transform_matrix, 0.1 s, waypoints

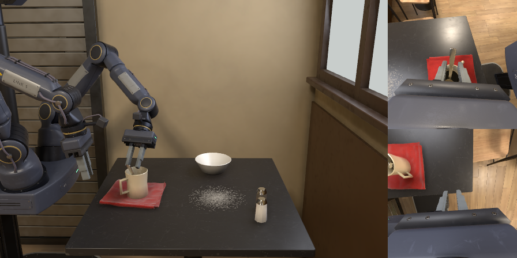R 353 -350 922, 18 0 -98, 0 -100 0, 20. L 448 -147 869, -18 -65 -74, -97 26 0, 26. Camera 687 -1366 1365, -2 96 -29, 100 2 -1
right matrix: 0.984 0.001 0.176 0.353 0.001 -1.000 0.002 -0.350 0.176 -0.001 -0.984 0.922; gripper: 0.020
left matrix: -0.190 -0.966 -0.176 0.448 -0.717 0.259 -0.647 -0.147 0.671 0.003 -0.742 0.869; gripper: 0.026

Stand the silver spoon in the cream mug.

right matrix: 0.985 -0.008 0.175 0.353 -0.010 -1.000 0.009 -0.349 0.175 -0.011 -0.985 0.923
left matrix: -0.192 -0.966 -0.172 0.450 -0.719 0.258 -0.645 -0.111 0.668 0.000 -0.744 0.913
